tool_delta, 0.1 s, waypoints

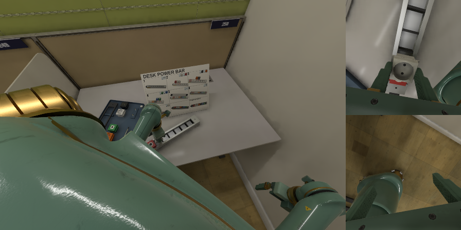R 436 623 -12, 0 100 0, 80 0 -61, 110. L -85 581 257, 0 100 0, 55 0 -84, 43. Base. Head 37 56. Camera 1424, 0 83 56, 100 0 0

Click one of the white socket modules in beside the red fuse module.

R500500500501500500500 L499500500500500500490 B500500500 E500497
